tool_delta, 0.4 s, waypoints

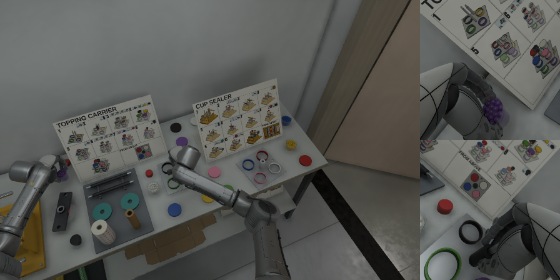R -154 1137 680, 1 100 -1, -51 1 86, 23, tips 15 28 134, 26 66 135, 7 69 135, -11 47 61. L -658 1116 633, 0 100 0, 1 0 -100, 44, tips 13 -19 134, 25 -79 135, 7 -80 135, -11 -45 62. Base. Camera 1203, -1 81 59, 100 1 0

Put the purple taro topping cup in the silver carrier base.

R500499476500500500516t499494499i500512500m500508500r500497509 L543513451500501508485t501488498i499505499m500506498r500498499 B500500500
